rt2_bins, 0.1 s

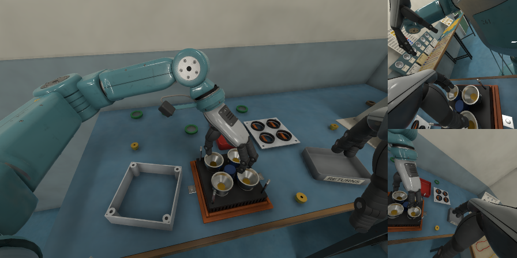R 399 -93 251, 0 0 -100, 100 0 0, 96, tips 15 -12 123, 21 106 124, 4 106 125. L 451 84 128, 0 0 -100, 11 99 0, 72, tips 15 -3 125, 21 -91 126, 4 -91 125. Base. Camera 201 39 438, 67 35 -66, 46 -89 0

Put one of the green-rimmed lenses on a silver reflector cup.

0 128 128 128 128 128 128 0 128 128 128 128 128 128 128 128 128 143 136 126 128 128 131 57 128 128 128 128 128 128 128 128 128 128 128 128
